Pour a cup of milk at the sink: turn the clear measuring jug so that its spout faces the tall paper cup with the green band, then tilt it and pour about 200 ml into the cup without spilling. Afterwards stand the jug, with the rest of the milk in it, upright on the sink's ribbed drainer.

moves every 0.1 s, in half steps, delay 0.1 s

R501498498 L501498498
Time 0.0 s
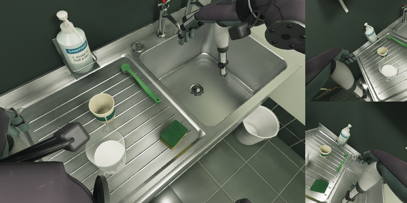C559 R533588337500600500438500579114t515476637i521609641m504609641r487610636l472611618e619551258 L457580272500600500561500421114t515524637i521391641m504391641r487390636l472389618e496551164

Rt500499500i500502499
Rt500493496i500509495m500505497r500502499l500501500
Rt500485492i500513492m500511493r500509495l499506497
Rt500481487i500520486m500520487r500513491l499510494
Rt500485488m500514489r500515489l498518486
Ri500510492m500510492r500515488l498513489
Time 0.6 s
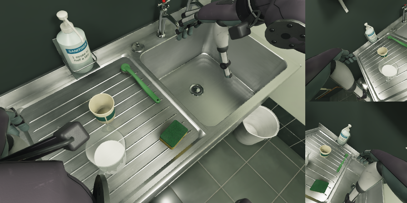C559 R533588337500600500438500579114t515457626i521628629m504626630r487621629l471619613e619551258 L457580272500600500561500421114t515524637i521391641m504391641r487390636l472389618e496551164

Rt500497496i500503497m500506495r500511492l499509492
Rl499506494
Ri500499500m500501499r500501500l500503497
R498508493499496502500t500500501m500499501l500501499
R489522488496490505500t500501501i500499501r500498501
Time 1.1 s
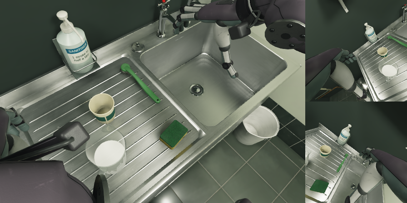C559 R533588337500600500438500579114t515452621i521633624m504633624r487634619l469633601e619551258 L457580272500600500561500421114t515524637i521391641m504391641r487390636l472389618e496551164

R479544481494482511500t500502502m500499500r500498501l500499501
R470562473492476514500t500505503i500498501r500498502l500498502
R462580467486470517500t500501500i500499500m500499500
R455594464482468519500t500503502i500497501m500498501r500498502l500498502
R449604462478466521500t500499500i500501500m500501500
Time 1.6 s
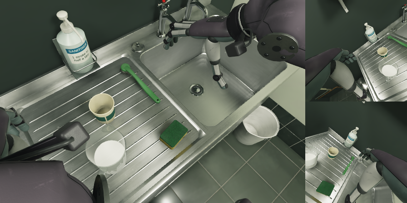C559 R527599332493599493427499568114t515456623i521631625m504631624r487631622l469631603e620551258 L457580272500600500561500421114t515524637i521391641m504391641r487390636l472389618e496551164

R446612459476468524500t500503503i500498502m500499501r500498502l501498502
R443614459473472524500t500500501i500498503m500497504
R443616459470476525500t500503502i500498501m500499501r500498502l501498502
R444614461466484524500t500509506i500495502m500497501r500498501
R444616461463490524500t500501500i500499501m500499500r500498501l500498502
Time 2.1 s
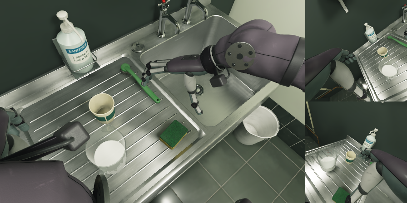C559 R514623322480594472414497550114t515459626i521628627m504629627r487628624l470628605e611551267 L457580272500600500561500421114t515524637i521391641m504391641r487390636l472389618e496551164

R448612463461500523500t500503502i500497502m500497502
R451608466461508523500t500496497i500502499m500501500r500498502l500498502
R458596469463516524500t500504503i500497501m500499501
R466582473466524524500t500500501i500498503m500497504r500498502l500498502
R473568476467530522500t500500501i500498503m500496504
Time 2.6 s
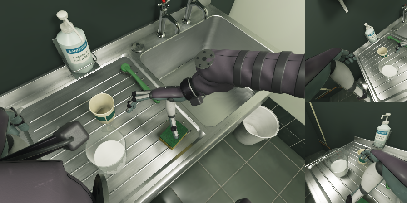C559 R502646314465578449416497553114t515463629i521625629m504627628r487626627l470626608e600556280 L457580272500600500561500421114t515524637i521391641m504391641r487390636l472389618e496551164

R479558478470532522500t500499499i500501499m500500499r500498501l501498501
R482550481474536520500t500507504i500497501m500498500
R487542484477538520500t500500501i500500501m500501500r500498501l500499501
R491534485479540519500t500502501i500497502m500498502r500498501
R494530485479540519500t500498500i500497503m500496504r500498502l500498502
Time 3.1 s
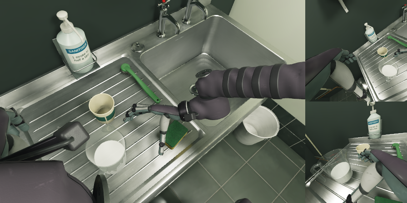C559 R496656310441560446432498573114t515465631i521623632m504625631r488623628l470624610e599561289 L457580272500600500561500421114t515524637i521391641m504391641r487390636l472389618e496551164

R496524489482540519500t500502500i500498500m500499500
R497518490486538517500t500509504i500495502m500498500r500498501l501498502
R498512493490532515500t500501500i500501500m500499500r500498501
R499510494493526512500t500503502i500497502m500497502
R500506497495518509500t500509504i500493502m500495502
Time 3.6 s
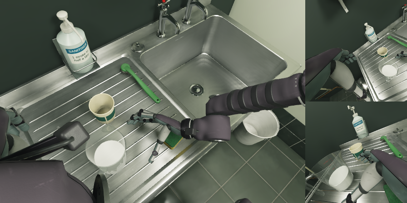C559 R494660308421546459454500589114t515469633i521620634m504621632r488620630l471620612e600564294 L457580272500600500561500421114t515524637i521391641m504391641r487390636l472389618e496551164

Rt500498500i500501500m500501500
R501500498499504502500t500502501i500499501m500499500
Rt500492497i500505499m500503500
Rt500501500i500499500m500499501
Rt500495497i500502500m500499501
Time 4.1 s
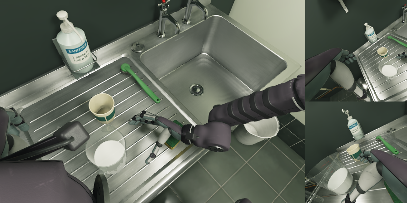C559 R494661308418544464460500591114t515469634i521618635m504620634r488620631l471620612e599565295 L457580272500600500561500421114t515524637i521391641m504391641r487390636l472389618e496551164

Rm500499501
Ri500501500
R501496496
hold
hold
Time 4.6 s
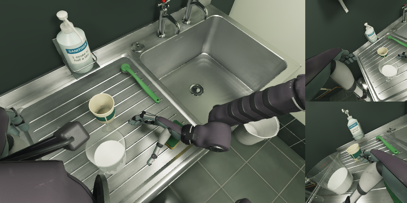C559 R494661308418544463459500591114t515466632i521619635m504619635r488620631l471620612e599565295 L457580272500600500561500421114t515524637i521391641m504391641r487390636l472389618e496551164

R501498498
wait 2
R485504490
R464508481
R440514470
R425514463
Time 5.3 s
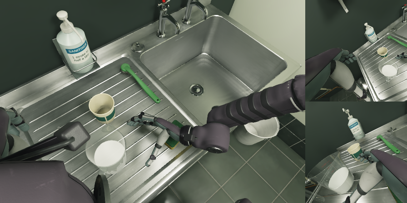C559 R491662306418544463459500591114t515466632i521619635m504619635r488620631l471620612e596566297 L457580272500600500561500421114t515524637i521391641m504391641r487390636l472389618e496551164

R422512460
R425508463
R438506468
R450502476
R468500482
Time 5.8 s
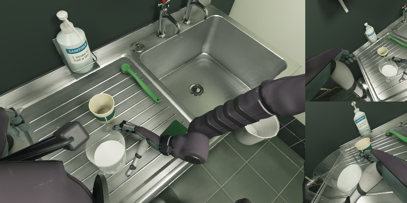C559 R475664299418544463459500591114t515466632i521619635m504619635r488620631l471620612e583570299 L457580272500600500561500421114t515524637i521391641m504391641r487390636l472389618e496551164

R479498488502500501500
hold
R495498496
hold
Rt500505503i500494504m500494504r500494504l501494504
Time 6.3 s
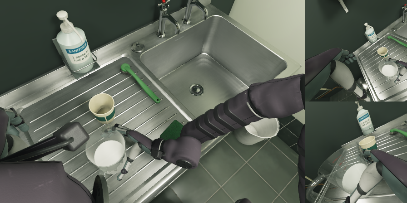C559 R471664297418544463459499591114t515466632i521619635m504619635r488620631l471620612e581570299 L457580272500600500561500421114t515524637i521391641m504391641r487390636l472389618e496551164

Rt500511506i500488506m500488506r500488505l501489507
Ri500488505m500488505r500487504l501489507
Rt500509504i500488502m500488502r500488502l501489505
Rt500511502i500503499m500488500l501491502
Rt500509503i500496501m500499500r500498500l500499500
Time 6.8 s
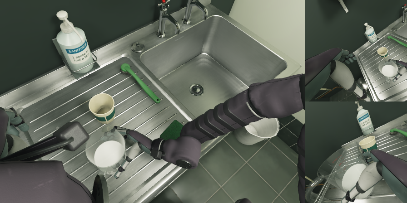C559 R471664298418544464459499591114t515476638i521606640m504604641r488604636l473604622e581570299 L457580272500600500561500421114t515524637i521391641m504391641r487390636l472389618e496551164

Rt501517505i500489503m500498501r500497500
Rt501523506i499482503m500494501r500495501l500503499
Ri500486502m500492500r500494501
Rt500525506l500499500
Rr500495500
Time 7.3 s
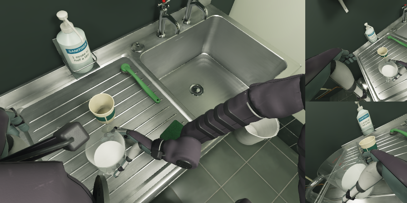C559 R471664297418544464459499591110t515480639i521605641m504604641r487603636l473605621e581570299 L457580272500600500561500421114t515524637i521391641m504391641r487390636l472389618e496551164

hold
hold
R500488500
R500474500
R499454502500494500500
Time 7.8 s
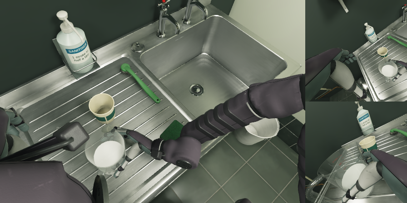C559 R471664297418544463459500591111t514479639i521606640m504605641r487604636l473604621e581570299 L457580272500600500561500421114t515524637i521391641m504391641r487390636l472389618e496551164

R498440503500486500500e544480487
R497444510500476500500
R495458519500472500500t503525506i500486502
R493480522500470500500
R493498522501474498500
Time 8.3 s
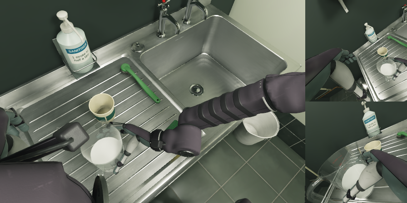C559 R470655299424544452447500585110t514481639i521606640m503605641r487604636l473604621e589569299 L457580272500600500561500421114t515524637i521391641m504391641r487390636l472389618e496551164

R493508518501480498500t502522505i500485502m501491500r501493501
R496510515502486501500
R497504507502492501500
R500502503
hold
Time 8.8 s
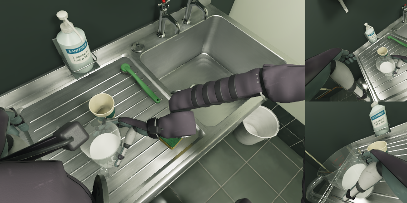C559 R469657302430544444437500578108t514482640i521605640m504605641r487604636l473604621e588572303 L457580272500600500561500421114t515524637i521391641m504391641r487390636l472389618e496551164

hold
hold
R502492501493500499500
R502490501484500498500
R501486506474500497500
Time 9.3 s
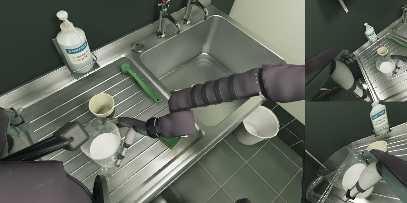C559 R469656302431543443437501577108t514482640i521605640m504605641r487604636l473604621e588572303 L457580272500600500561500421114t515524637i521391641m504391641r487390636l472389618e496551164

R501486508467500494500
R500486513461498492500t501520504r501493501
R500486516459498490500
R499488514456498491500
R499490514456500491500
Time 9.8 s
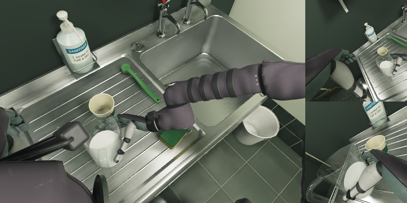C559 R469654303433532433437522574106t514483640i521604641m504604641r487603636l473604621e587572302 L457580272500600500561500421114t515524637i521391641m504391641r487390636l472389618e496551164

R498494516456500491500
R496496517456500491500
R498500519456500491500
R498500519458500492500t503518504r501493501
R498500519461502492500
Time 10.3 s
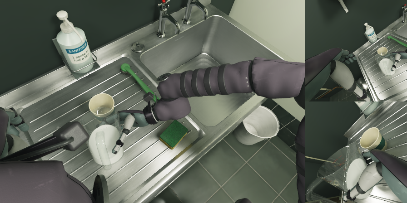C559 R468652307435511425439551561106t513484640i521604641m504604641r487603636l473604621e581574303 L457580272500600500561500421114t515524637i521391641m504391641r487390636l472389618e496551164

R499500517463502491500
R498498512469500493500
R501496506475500496500
hold
R501494498493500499500
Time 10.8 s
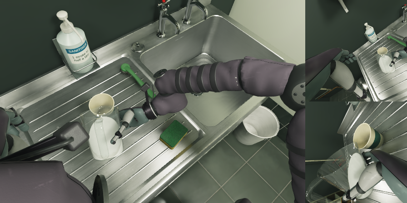C559 R468652310435496424442567547106t515483640i521604641m504604641r487603636l473604621e578577305 L457580272500600500561500421114t515524637i521391641m504391641r487390636l472389618e496551164

hold
hold
hold
hold
Rt501517504m500491501
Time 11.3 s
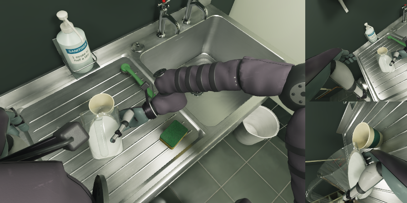C559 R468652310435495424442568545106t515483640i521604641m504604641r487603636l473604621e578577305 L457580272500600500561500421114t515524637i521391641m504391641r487390636l472389618e496551164

hold
hold
hold
hold
hold
